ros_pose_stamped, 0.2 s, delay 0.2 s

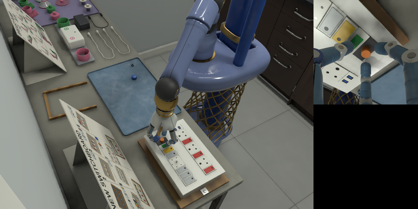R 468 349 81, 0 0 -100, 23 -97 0, 35, tips 0 -29 146, 21 12 147, -20 12 147. Base. Camera 816 844 927, -36 -57 -74, -87 49 5
pose: {position: {x: 0.4681, y: 0.3491, z: 0.0813}, orientation: {x: -0.993, y: -0.118, z: 0.000, w: 0.002}}
gripper: {position: 0.0349}
thumb: {thumb_x: 0.0000, thumb_y: -0.0289, thumb_z: 0.1464}
index: {index_x: 0.0209, index_y: 0.0119, index_z: 0.1469}
middle: {middle_x: -0.0203, middle_y: 0.0118, middle_z: 0.1467}
base: {forward: 0.0000, left: 0.0000, turn_left: 0.000}

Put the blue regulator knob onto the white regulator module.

pose: {position: {x: 0.4681, y: 0.3493, z: 0.0880}, orientation: {x: -0.993, y: -0.118, z: 0.000, w: 0.002}}
gripper: {position: 0.0354}
thumb: {thumb_x: 0.0000, thumb_y: -0.0256, thumb_z: 0.1465}
index: {index_x: 0.0222, index_y: 0.0129, index_z: 0.1467}
middle: {middle_x: -0.0213, middle_y: 0.0126, middle_z: 0.1465}
